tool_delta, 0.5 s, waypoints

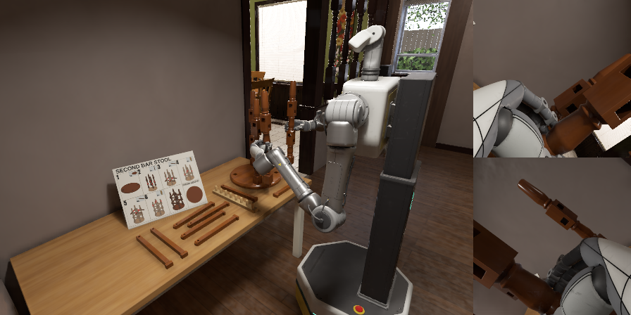R 302 480 1565, -60 0 -80, -80 0 60, 31, tips 14 25 133, 25 71 135, 7 72 135, -12 74 131. L 131 487 1329, 59 -1 80, 80 0 -59, 28, tips 15 -26 134, 25 -70 135, 6 -71 135, -11 -74 131. Base. Camera 1411, -2 39 92, 100 4 0

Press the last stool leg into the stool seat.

R500500498500500500485t490528491i498485496m499493498r500494498 L501500502500500500485t499470491i498516495m500508497r500505498 B500500500
